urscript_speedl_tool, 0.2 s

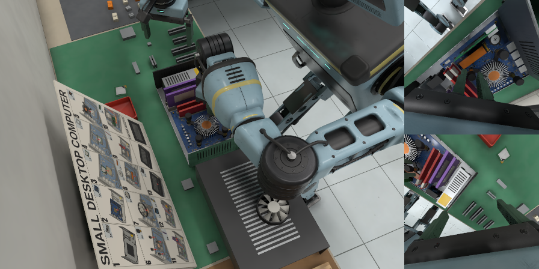R -108 685 721, 0 100 0, -96 0 26, 110. L 15 782 557, 0 100 0, -48 0 -88, 23. Base. Camera 1641, -2 86 51, 100 2 0

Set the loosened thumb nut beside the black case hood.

speedl(in_tool([0.000, 0.000, 0.000, 0.00, 0.00, 0.00]), a=5) # right
rq_move(0) # right
speedl(in_tool([-0.002, 0.000, 0.002, 0.00, -0.01, 2.13]), a=5) # left
rq_move(202) # left
set_base([0.000, 0.000, 0.00])
